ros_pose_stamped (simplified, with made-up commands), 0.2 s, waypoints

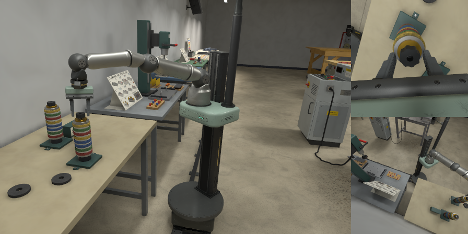R 776 -48 243, 5 0 -100, 93 -36 4, 52. Base. Camera 1170 996 601, -65 -69 -33, -74 67 3
pose: {position: {x: 0.7762, y: -0.0478, z: 0.2429}, orientation: {x: 0.825, y: 0.564, z: 0.018, w: 0.014}}
gripper: {position: 0.0522}
base: {forward: 0.0000, left: 0.0000, turn_left: 0.000}

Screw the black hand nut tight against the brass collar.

pose: {position: {x: 0.7763, y: -0.0479, z: 0.2419}, orientation: {x: 0.671, y: 0.741, z: 0.014, w: 0.015}}
